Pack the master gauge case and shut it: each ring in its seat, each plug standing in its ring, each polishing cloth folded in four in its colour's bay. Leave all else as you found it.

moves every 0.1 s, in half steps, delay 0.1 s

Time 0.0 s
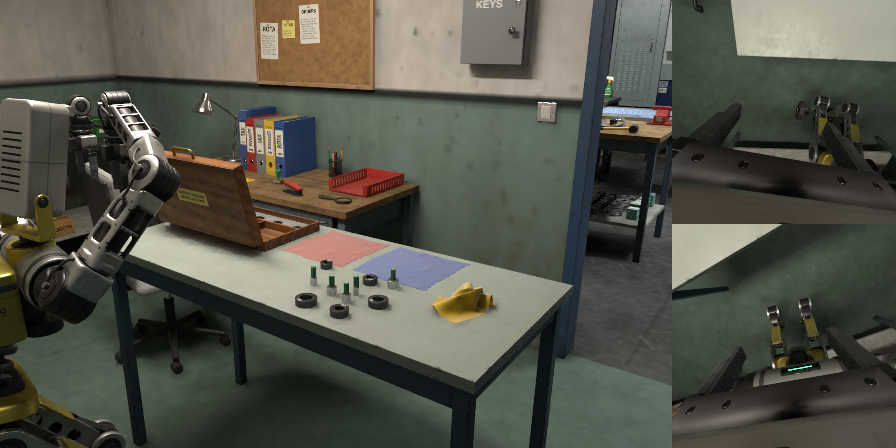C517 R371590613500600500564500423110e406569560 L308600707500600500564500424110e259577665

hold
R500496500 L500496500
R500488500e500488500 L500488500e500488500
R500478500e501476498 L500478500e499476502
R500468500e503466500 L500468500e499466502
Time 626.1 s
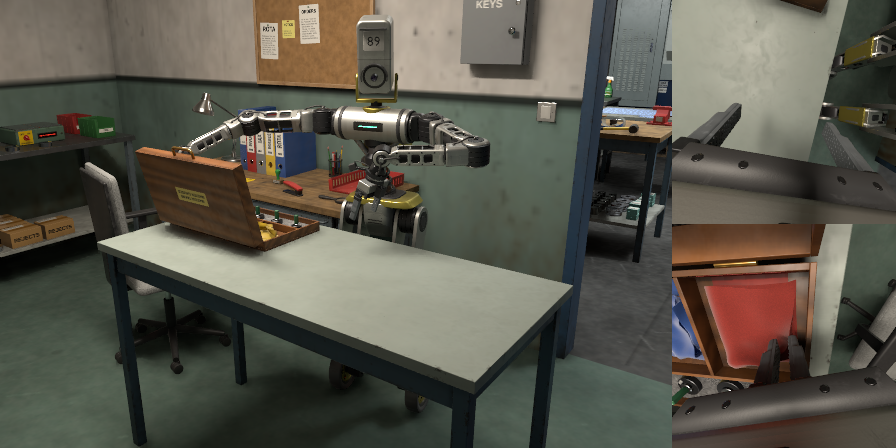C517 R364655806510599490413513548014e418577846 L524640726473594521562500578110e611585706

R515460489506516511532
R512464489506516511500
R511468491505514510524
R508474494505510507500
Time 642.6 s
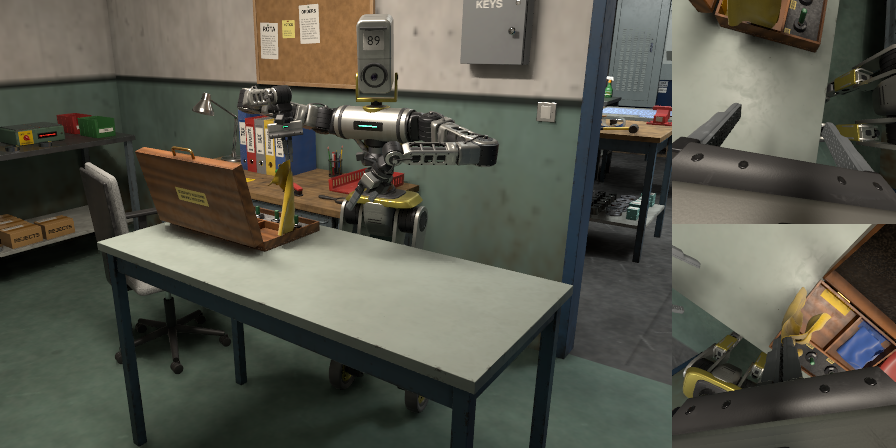C517 R465595738512599489403509476002e424553807 L521628718454581536562501579110e618585709

R518470497491470498500 L496478489508500509500
R520472499491472498500 L495480488508500509500
R523472498491472498500 L493482486509500511500
R521474497491470498500 L495482488509500511500
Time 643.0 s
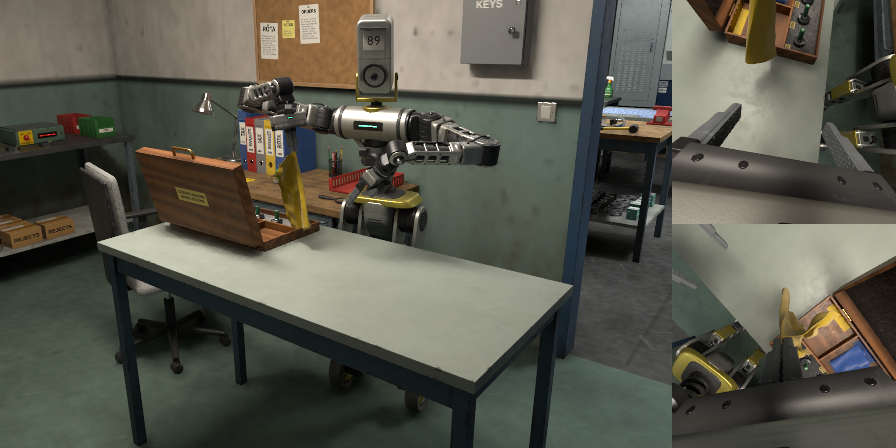C517 R469589738517598486411509454002e425552806 L520623715448575541562500579110e619585709

R521478497491470498500 L495482488508500509500
R524480497489472498500 L495480488508500509500
R525482495489472498500 L495482488508500509500
R524482494489472498500 L496482486508500509500
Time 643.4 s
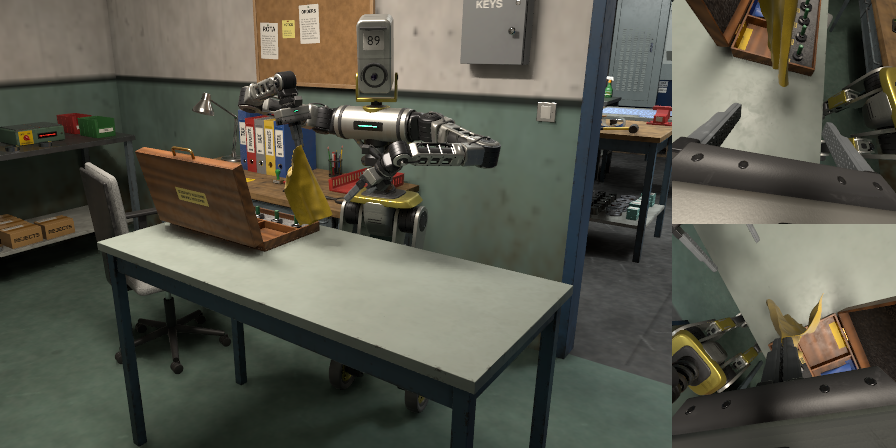C517 R474584737521596483424505435002e425552805 L519619712443568545562500579110e619586710

R521484494489474498500e503496497 L495482488506500508500
R518486497490478496500e503496500 L496484489506500508500
R515490497493484499500 L497488492505500507500
R513494498496488499500 L498492493
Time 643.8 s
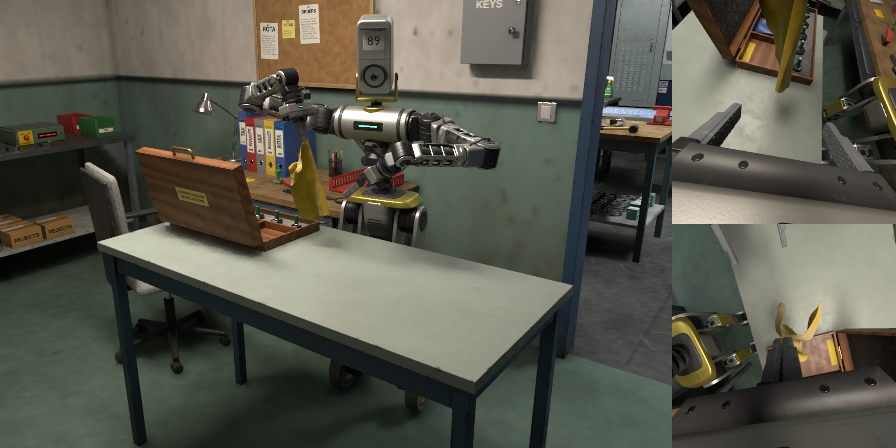C517 R478581736526594480436501423002e426552804 L518616710439563548562500579110e619587710

L498494496502500501500
R502500501498498499500
R500500500 L500500500
Le503492500
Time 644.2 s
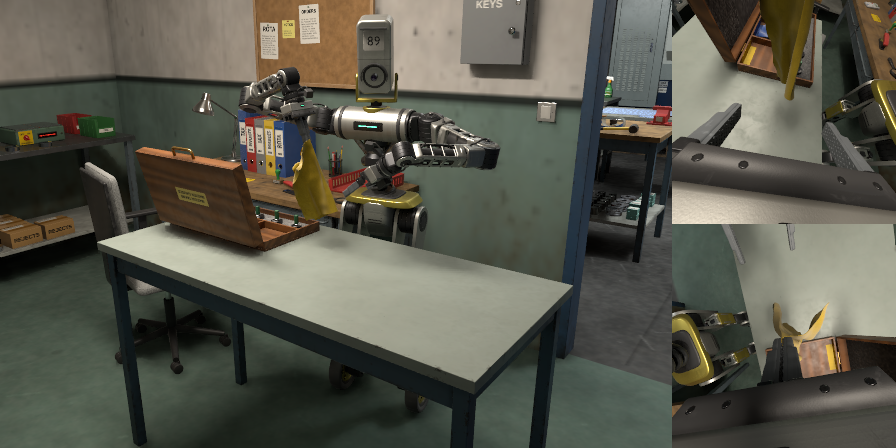C517 R479581736527594479438500421002e426552804 L518615709438562549562500578110e619587710

hold
hold
hold
hold
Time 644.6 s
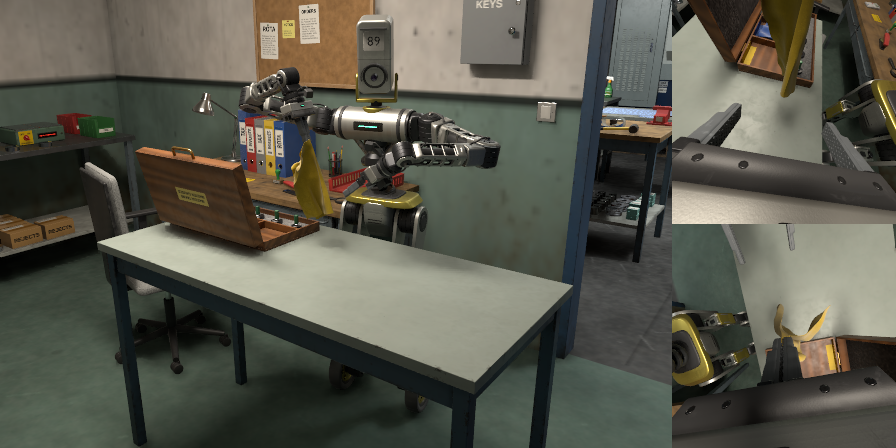C517 R479581736527594479438500421002e426552804 L518615709438562549562500579110e619586709

hold
hold
hold
hold
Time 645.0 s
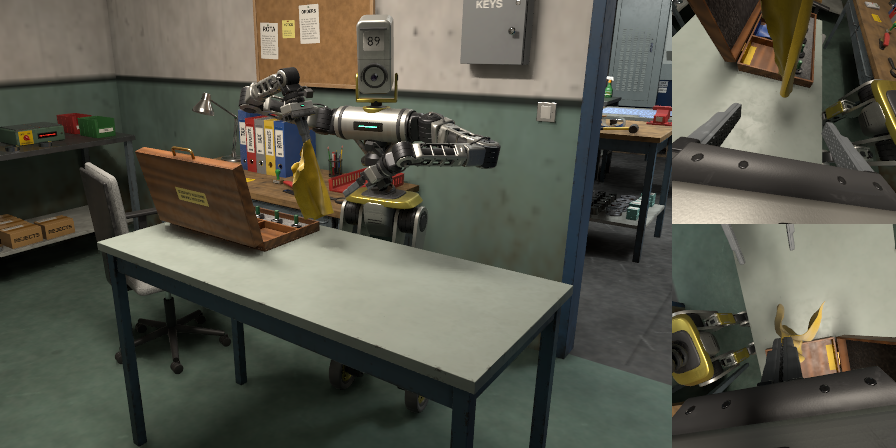C517 R479581736527594479438500421002e426552804 L518615709438562549562500579110e619586709

hold
hold
hold
hold
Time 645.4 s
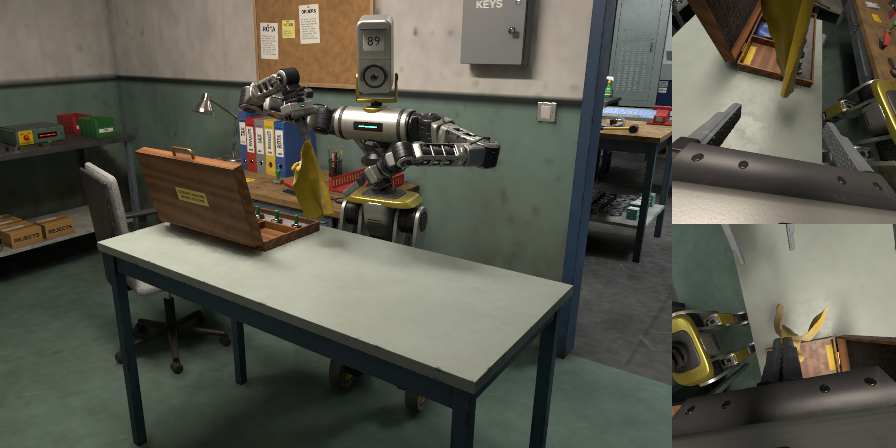C517 R479581736527594479438500421002e426552804 L518615709438562549562500579110e619586709

hold
hold
hold
hold
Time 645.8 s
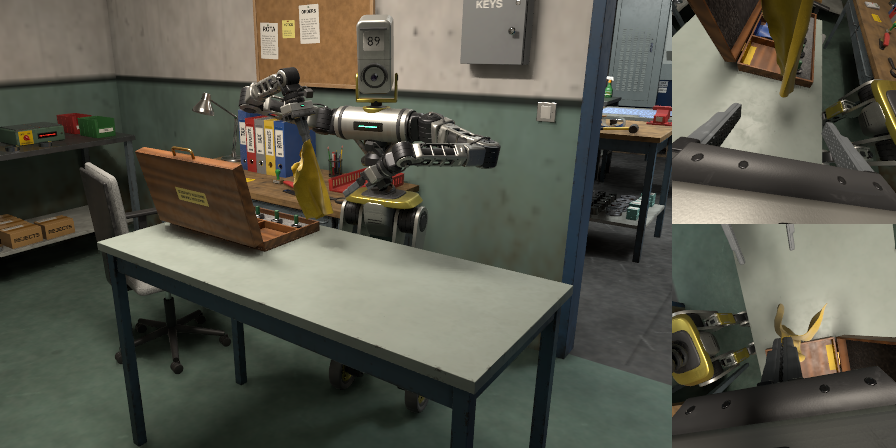C517 R479581736527594479438500421002e426552804 L518615709438562549562500579110e619586709

hold
hold
hold
L494488500503500505500
L489472501508500509500
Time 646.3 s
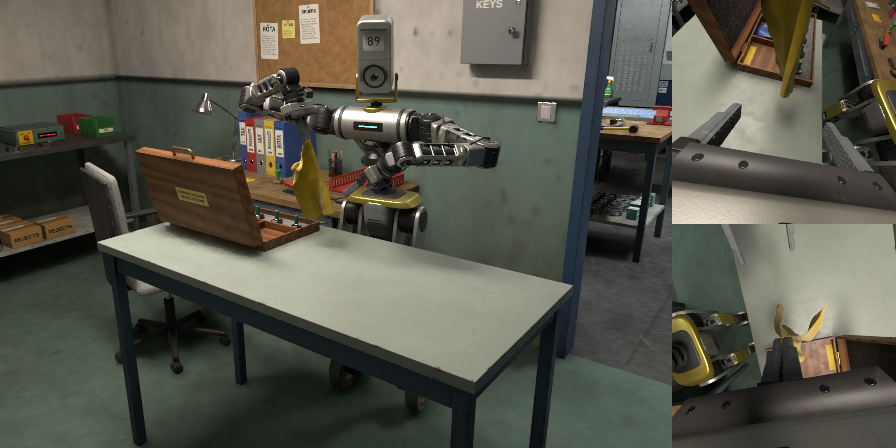C517 R479581736527594479438500421002e426552804 L518615709438561549562500579110e619586709

L480460501511500515500
L475452502516500519500
L472448502517502520500
L472450502516502519500
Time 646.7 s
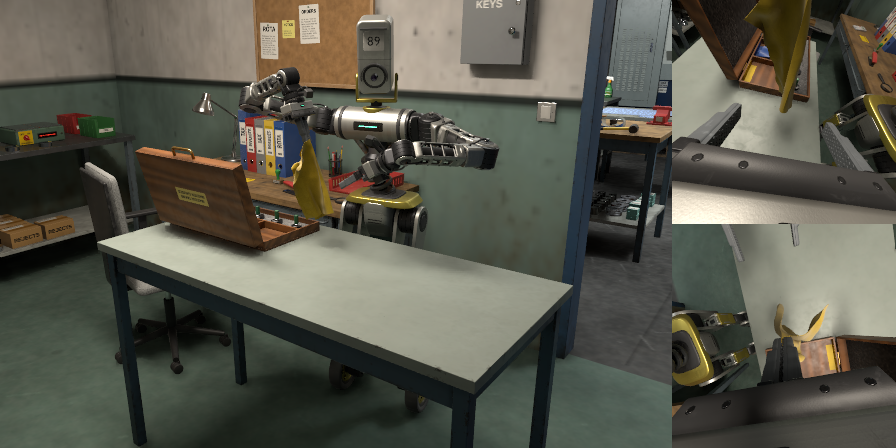C517 R479581736527594479438500421002e426552804 L514605709432549554562500578110e616588708

L477460502511500515500
L484472500508498509500
L493486499503500505500
hold
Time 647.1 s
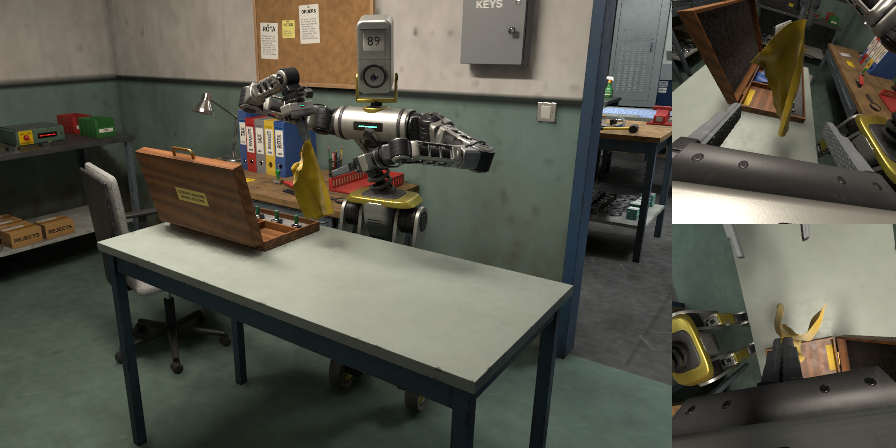C517 R479581736527594479438500421002e426552804 L509597709428538558562500578110e613589708

hold
hold
hold
hold
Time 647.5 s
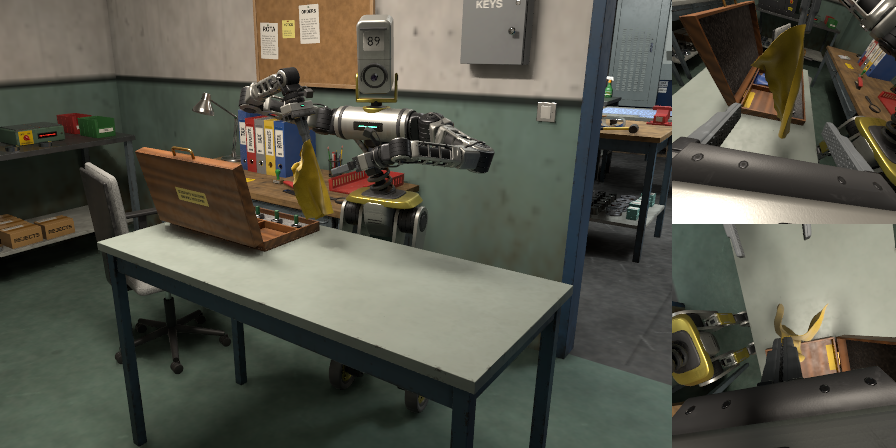C517 R479581736527594479438500421002e426552804 L509597709428537558563500578110e613589708

hold
L493496499497504503494
L486494498493510508484
L480490496489516509500e464494487
L476488495485520511489
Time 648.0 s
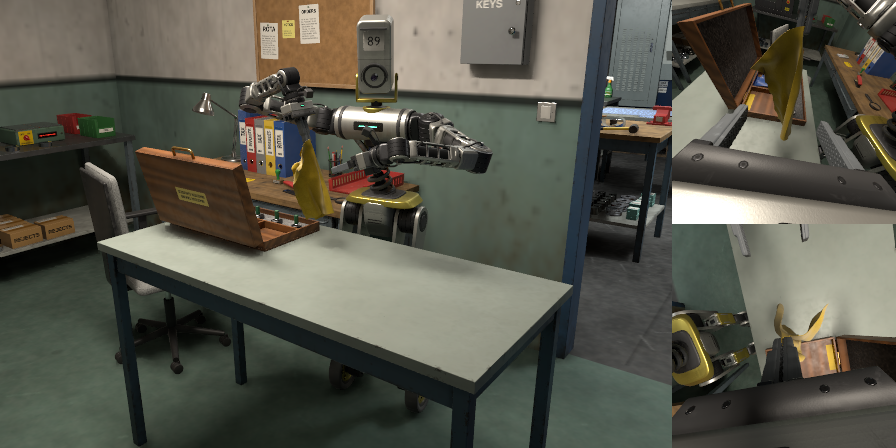C517 R479581736527594479438500421002e426552804 L507596709429537560566505575094e609589706

L474488493484522513500
L474490493484522513489
L473490495485522514500
L474490496484522515489
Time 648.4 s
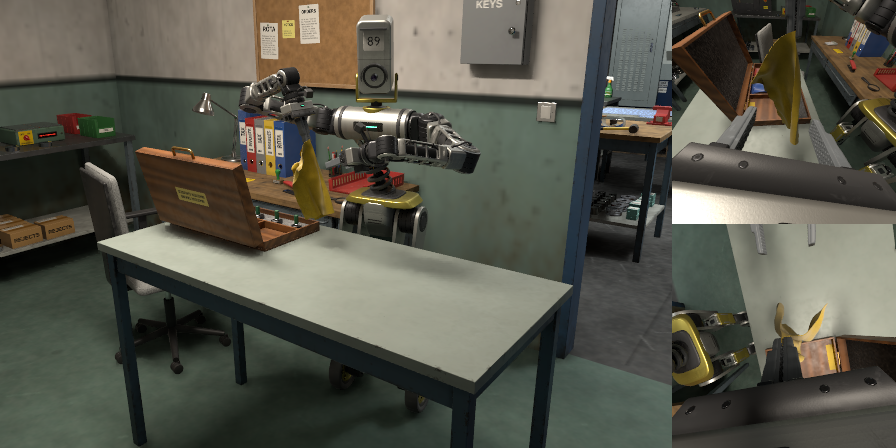C517 R479581736527594479438500421002e426552804 L502594708437538567577520561072e597589704

L474490496483522514500
L473490495483520514489
L473490495484520513500
L474490493484522513490
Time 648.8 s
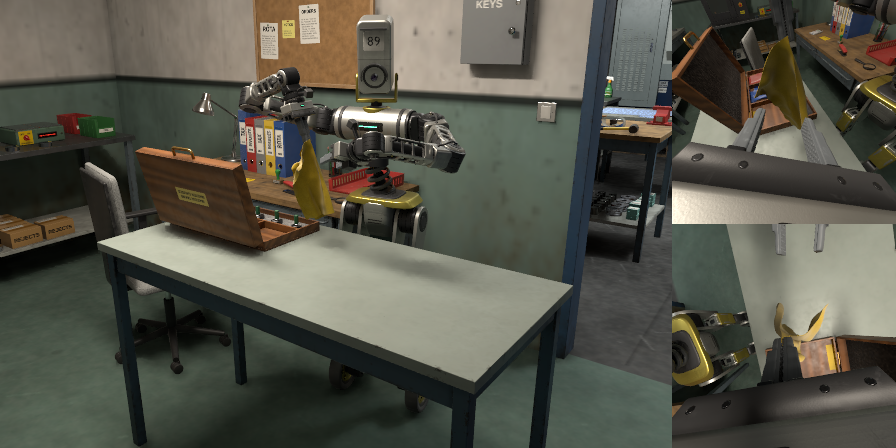C517 R479581736527594479438500421002e426552804 L496592707444540572582536544050e585587703

L474488491483522514500
L472490492483522514500
L471492496484522515500
L467494501484520515500
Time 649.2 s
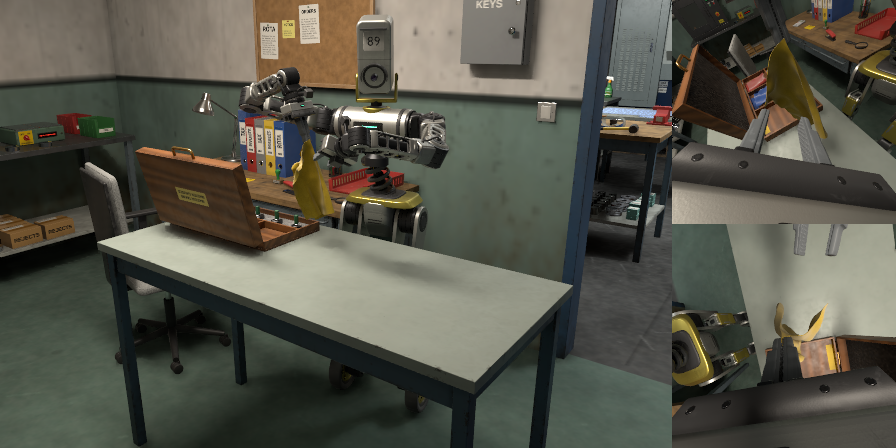C517 R479581736527594479438500421002e426552804 L490589705452544576584549524040e571582704

L464500508486518517500
L462508517486518519500e461488514
L462518528487514518500
L463524537490510515500
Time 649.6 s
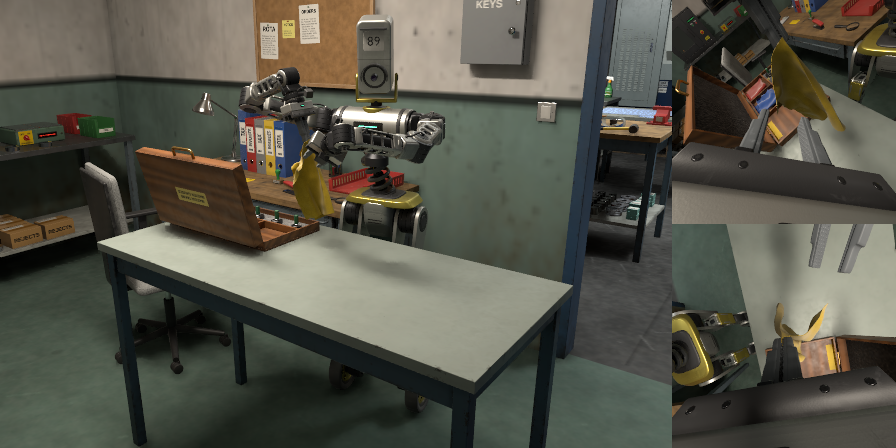C517 R479581736527594479438500421002e425552804 L482590707457547577578562506040e562580707

L469526542494506510500
L476522540
L483518532
L489514522
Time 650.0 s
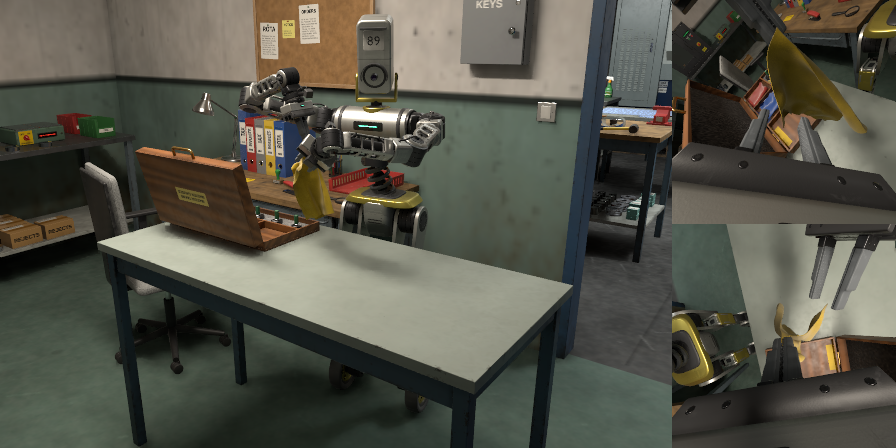C517 R479581736527594479438500421002e425552804 L476595715458547577575567500040e561584707

L494508510
hold
L500500500
hold
L500500500500500500460
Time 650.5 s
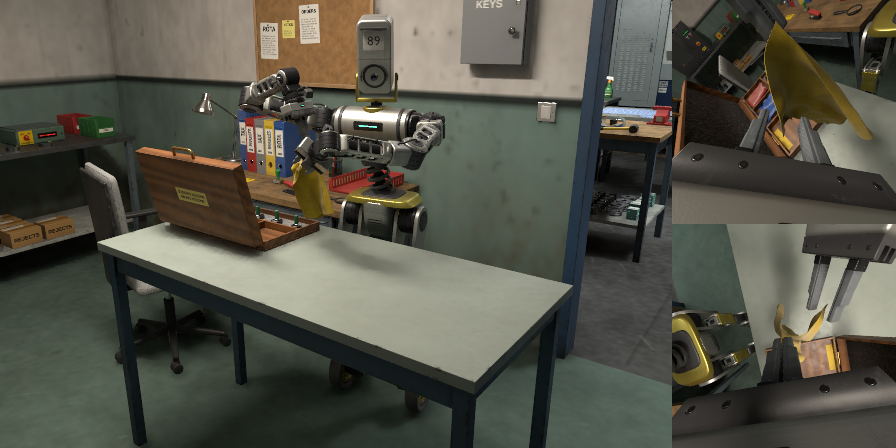C517 R479581736527594479438500421002e425552804 L474597718457547577575567501040e561586708

hold
hold
hold
hold
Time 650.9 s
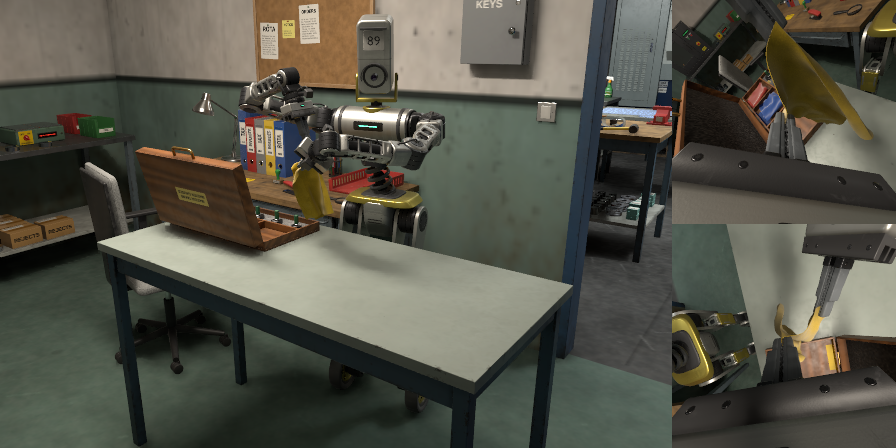C517 R479581736527594479438500421002e425552804 L474597718457547577575567501002e561586708

hold
hold
R504502498498500499500 L505496497500494494500
R508504497495500496500 L514490493498488490500
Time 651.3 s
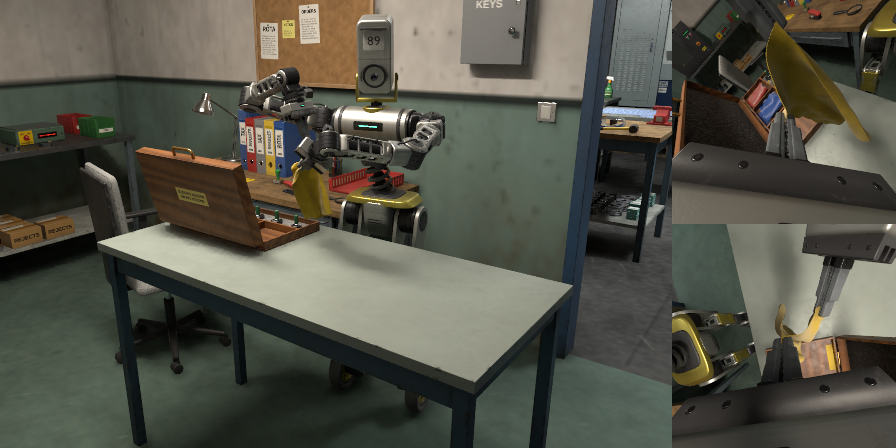C517 R479581736527594479438500421002e425552804 L475597718457548576576565502002e562585707

R511506496494500492500 L519486490498484487500
R511508496492500491500 L522484487499480483500
R510510495491500489500 L524484484497478479500
R511510496491500489500 L526484485497478479500e537470487
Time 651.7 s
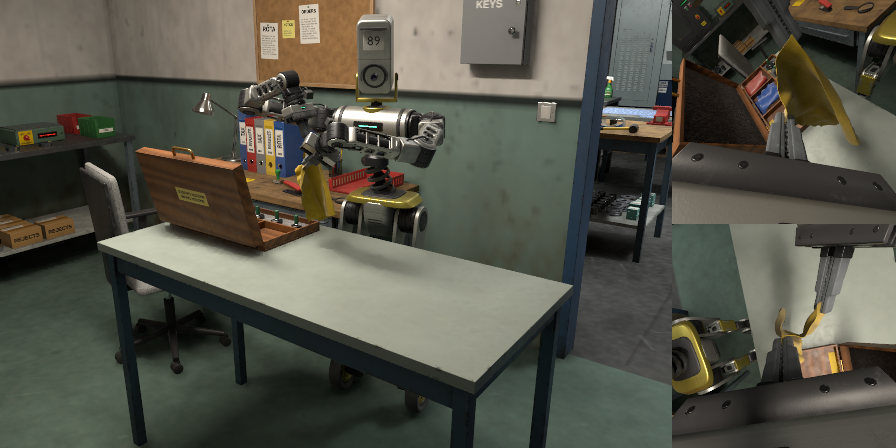C517 R482583735534590473438500422002e424555806 L479593715453555569582555512002e570582704

R511510496492500488500 L524482484496478480500
R511510496492500488500 L524482484496478480500
R512510495491498489500 L525482487497478479500
R514510493492500491500 L525482490497478479500
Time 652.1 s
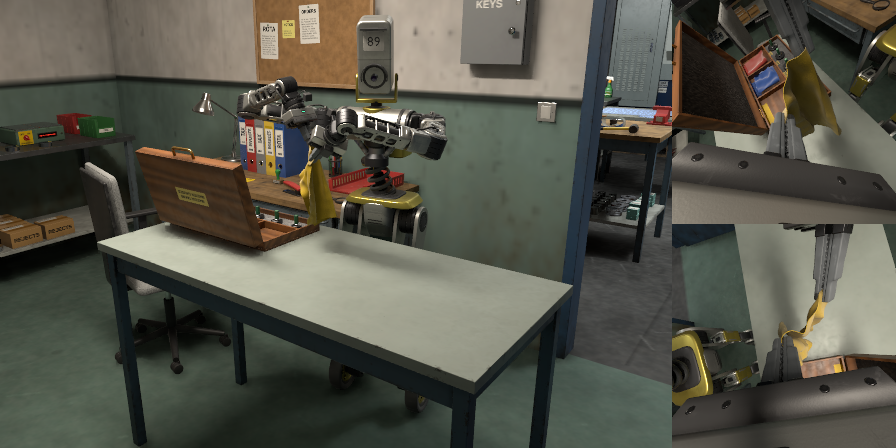C517 R485585734541585468438500421002e422560808 L485589712451564559587543526002e577576703

R514510493492500491500 L525482492496478480500
R514510493491500489500 L526482494496478480500
R514512493491500489500 L527482497497478479500
R515512492491500489500 L527482499497478479500
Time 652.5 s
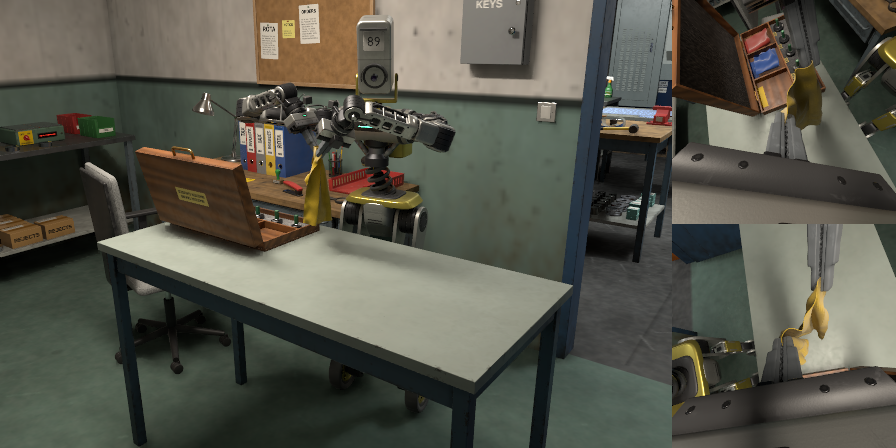C517 R488587733547580463438500421002e421563809 L491585711452573548587530540002e582570702

R515512492491500489500e495514506 L527482499497476479500
R515512492491500489500e496512507 L527480502497476479500
R513514490491500489500e498514506 L528480508496478480500
R513514488492500488500 L528484511497478479500
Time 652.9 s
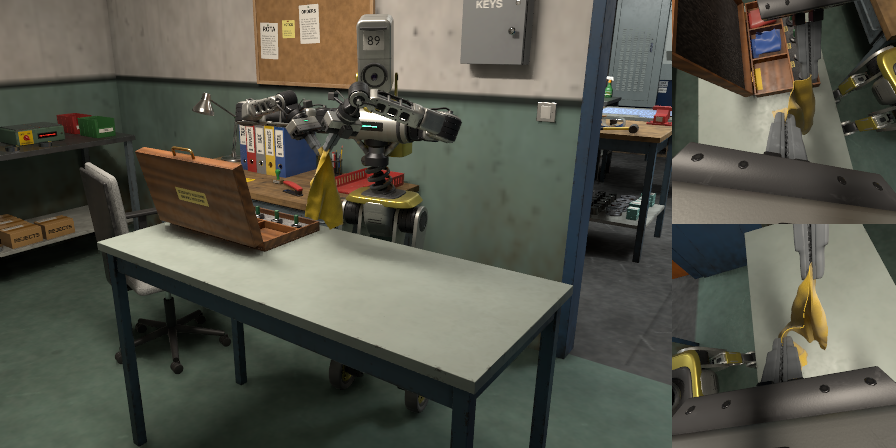C517 R491590731554573457438499422002e420567811 L497581712457582538582518554002e586563703

R515512486492500488500 L528482511497478479500
R515514486491500489500 L528484511497478479500
R513514488491500489500 L526484512496478478500e511462509
R513512488492500491500 L526484512496478480500
